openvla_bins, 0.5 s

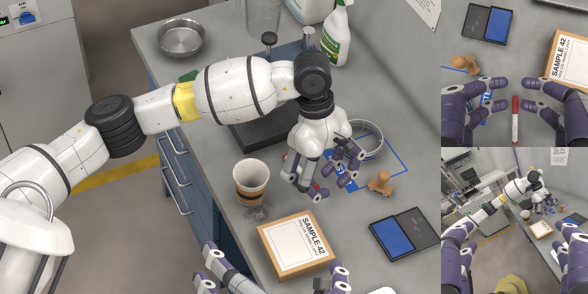R 86 220 1212, -18 -39 90, 95 17 26, 202, tips 29 -117 235, 29 116 235, -29 116 235, -29 -116 235. L 265 99 1775, 18 78 60, -81 46 -36, 28, tips 29 27 210, 29 -27 211, -29 -27 211, -29 27 211. Camera 1519, 0 -60 -80

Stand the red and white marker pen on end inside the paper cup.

128 128 128 128 128 128 255 128 128 128 128 128 128 128 128 128 128 128 128 128 140 145 128 129 129 36 128 128 128 128 128 128 128 128 128 128 128 128
